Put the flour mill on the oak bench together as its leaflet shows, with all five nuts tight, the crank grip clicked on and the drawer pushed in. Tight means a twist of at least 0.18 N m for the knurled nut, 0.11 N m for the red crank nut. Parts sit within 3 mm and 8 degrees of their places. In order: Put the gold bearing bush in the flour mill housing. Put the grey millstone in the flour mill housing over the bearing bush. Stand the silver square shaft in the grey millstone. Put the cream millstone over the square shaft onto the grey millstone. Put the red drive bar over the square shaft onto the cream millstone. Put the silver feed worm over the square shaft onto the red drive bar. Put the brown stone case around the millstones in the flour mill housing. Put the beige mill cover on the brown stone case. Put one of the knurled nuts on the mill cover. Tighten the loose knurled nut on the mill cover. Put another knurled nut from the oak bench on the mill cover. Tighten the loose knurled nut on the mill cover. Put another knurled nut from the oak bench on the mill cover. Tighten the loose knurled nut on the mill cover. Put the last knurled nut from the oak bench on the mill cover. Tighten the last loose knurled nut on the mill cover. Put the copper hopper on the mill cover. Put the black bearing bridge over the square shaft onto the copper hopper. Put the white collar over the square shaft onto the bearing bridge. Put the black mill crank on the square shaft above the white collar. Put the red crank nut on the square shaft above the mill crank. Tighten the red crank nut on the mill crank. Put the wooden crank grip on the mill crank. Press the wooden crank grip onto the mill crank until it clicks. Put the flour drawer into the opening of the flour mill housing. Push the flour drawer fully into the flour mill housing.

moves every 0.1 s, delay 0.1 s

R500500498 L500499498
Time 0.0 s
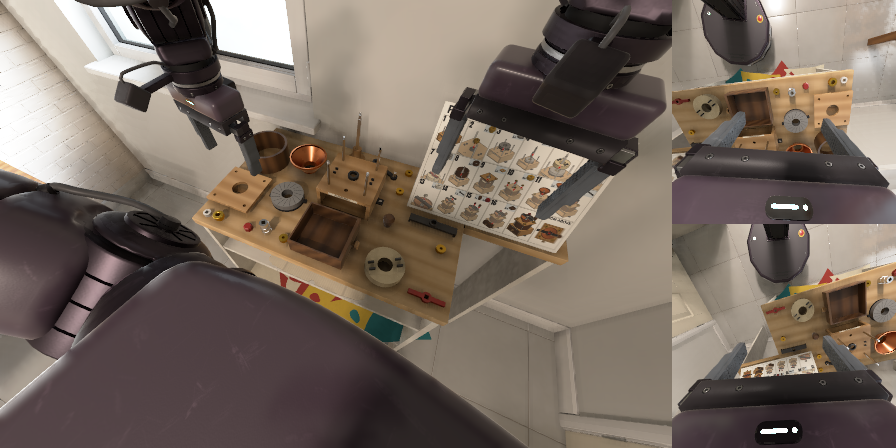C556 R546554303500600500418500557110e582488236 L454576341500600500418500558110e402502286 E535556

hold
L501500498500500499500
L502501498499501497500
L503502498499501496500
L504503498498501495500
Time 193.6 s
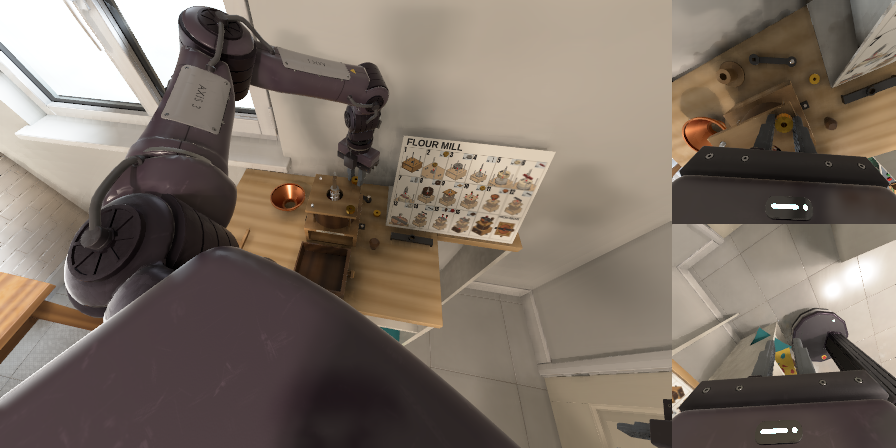C556 R617629236500600500446500416026e612541165 L516639387500600500570500429025e458539351 E543556

L500499499500554499500
L500499499500554500500e501500500
L500499499500554500500e502506501
L500499499500554499500
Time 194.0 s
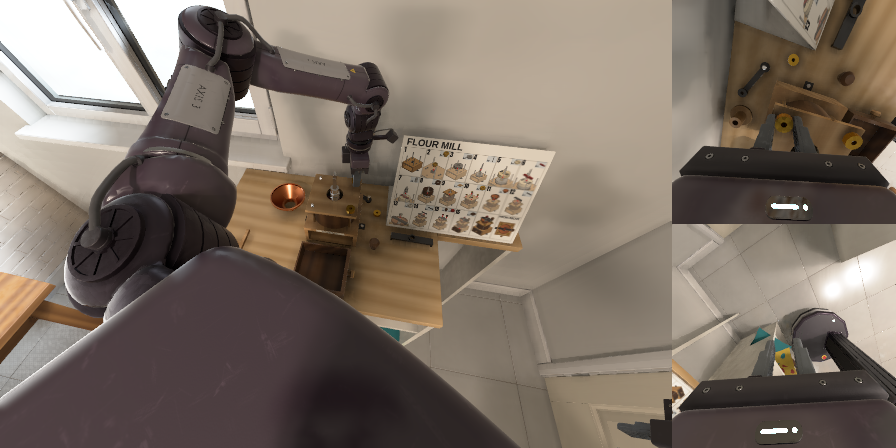C556 R617629236500600500446500416026e611541165 L516639387500600500495500400025e458539351 E543556

L500499499500554499500
L500499499500550500514
L500499499501534500510
hold
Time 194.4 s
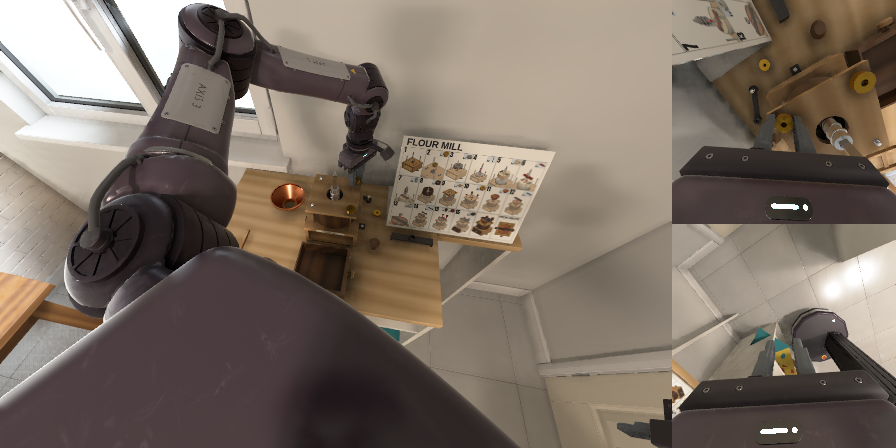C556 R617629236500600500446500416026e612541165 L516639387500600500424500435025e459538351 E543556

L499499499500485500500
L498500499499461500500
L498500499500451500500
L498499499500449500500
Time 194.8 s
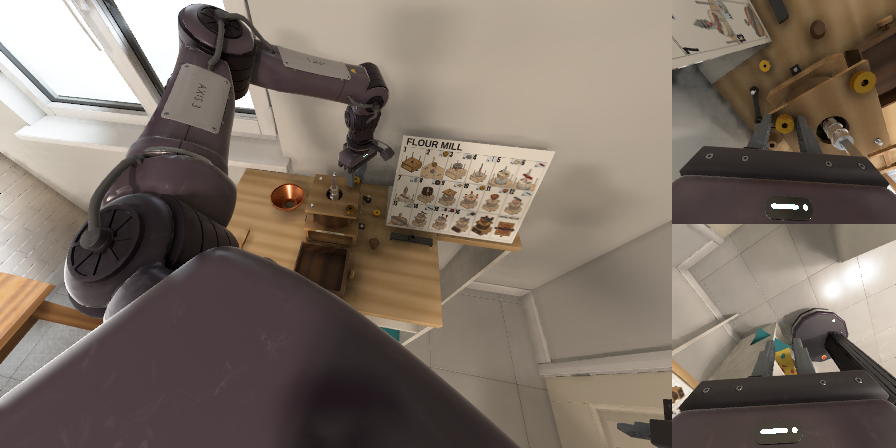C556 R616629236500600500446500416026e611541165 L516639387500600500444500417035e457540351 E543556

L498499499500450500500
L499500499500450500500
L499500499500449500500
L499499499500450499500
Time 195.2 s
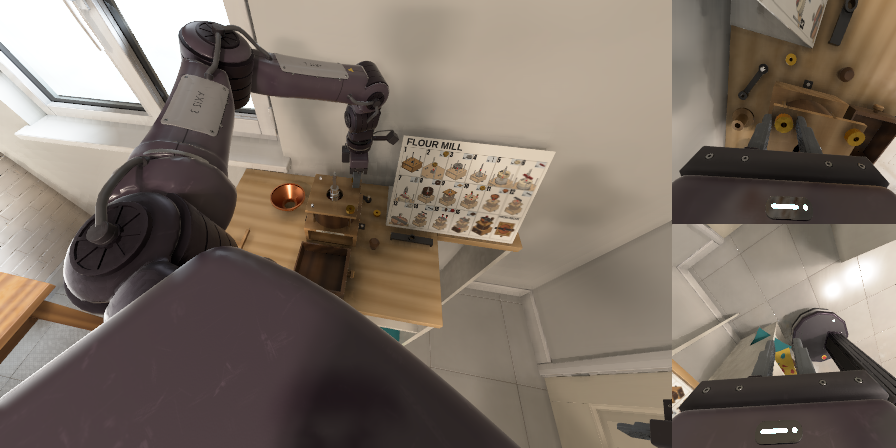C556 R616629236500600500446500416026e611541165 L516639387500600500508500400035e456543351 E543556

L499499499500450500500
L499499499500450500500e502505501
L499499499500450500500e504499500
L499500499500450500500
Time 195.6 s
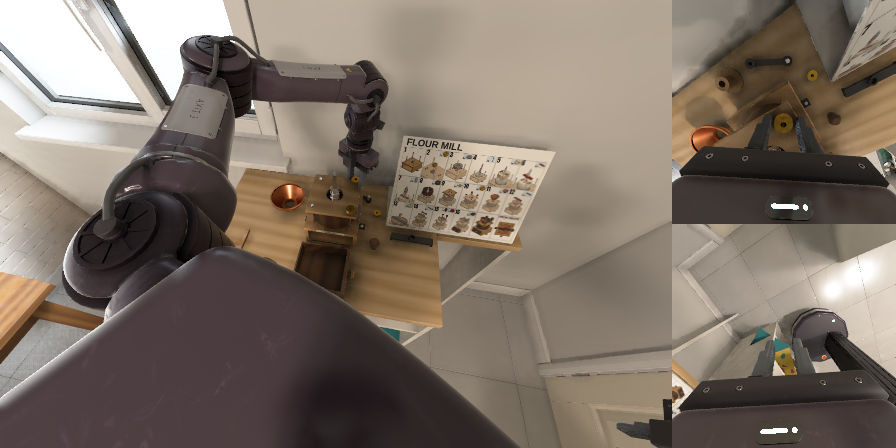C556 R616630236500600500446500416026e611541165 L516639387500600500576500435035e455547351 E543556

L500499499500450500500e504504500
L499499499500449500500e505499500
L499499499500450500500
L499499499500450500500e505499500
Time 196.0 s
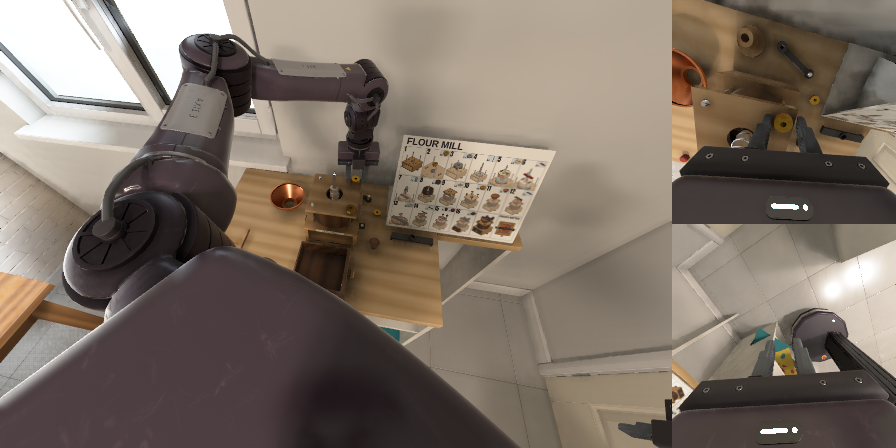C556 R616629236500600500446500416026e611541165 L516638387500600500600500507035e455545351 E543556

L498500499500449500500e505497500
L500499499501450500500
L499499499500450500500e502501501
L499500499500450500500
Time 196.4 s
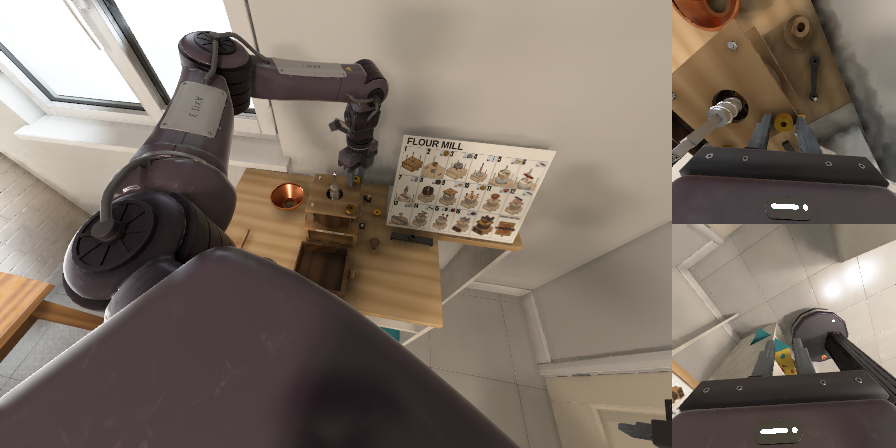C556 R616629236500600500446500416026e611540165 L516638387500600500558500581035e455545351 E543556

L499500499500450500500e504502500
L499500499500449500500e505497500
L500498500500449499500
L500498499500450499500e504500500
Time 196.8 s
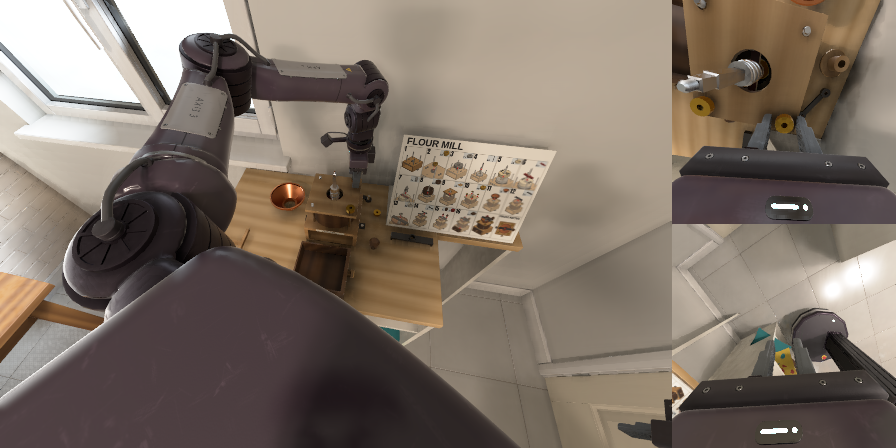C556 R616629236500600500446500416026e611541165 L516638387500600500484500599035e455545351 E543556

L498500499500450500500
L499499499500453500476e502502501
L498500499499467500500
L499499499500484500500
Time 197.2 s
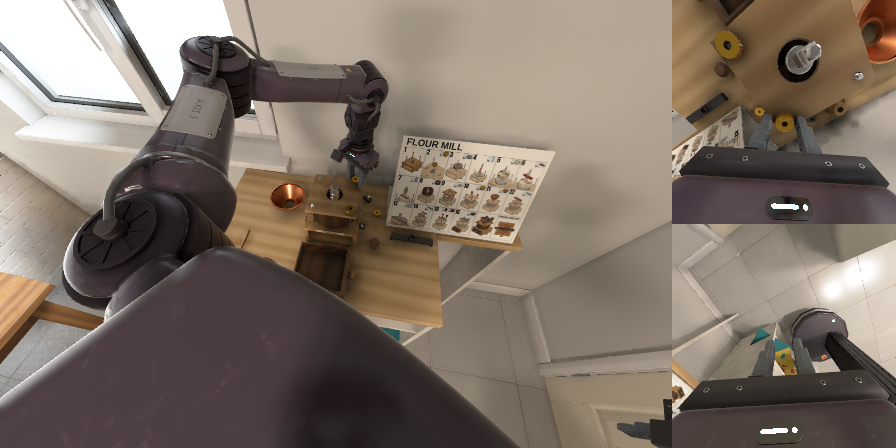C556 R616629236500600500446500416026e611541165 L516639387500600500427500568035e455546351 E543556

L499499499500494500500e505497500
L499499499
hold
hold
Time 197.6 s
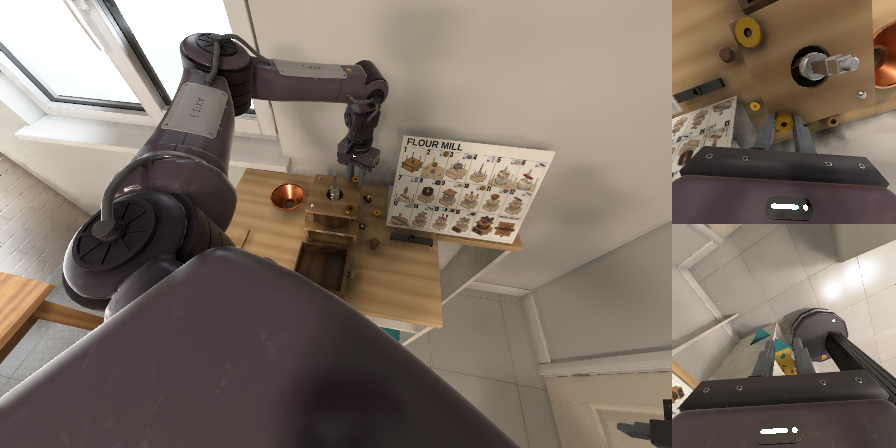C556 R616629236500600500446500416026e611541165 L516639387500600500417500556025e456545351 E543556

hold
hold
L499499499500522500500
L500499499500543500500
L499499499500550500500
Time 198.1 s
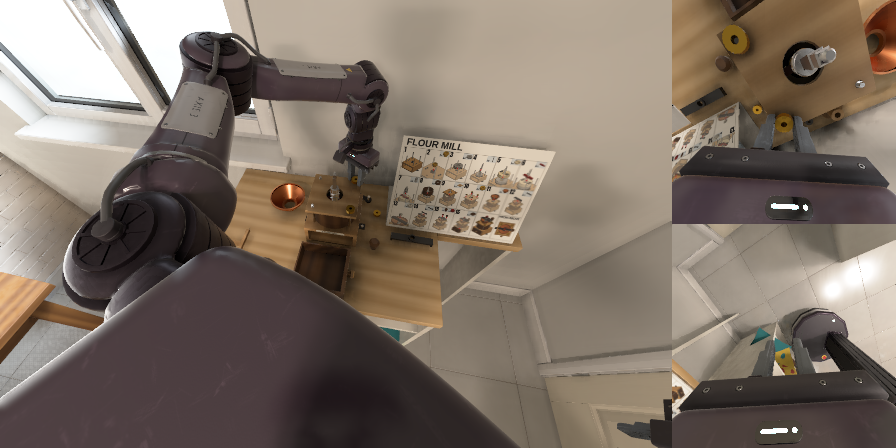C556 R616629236500600500446500416026e611541165 L516639387500600500433500574025e456545351 E543556

L499499499500550500500e505493500
L499499499500550500500
L499499499500551500500
L499499499500551500500e506490499
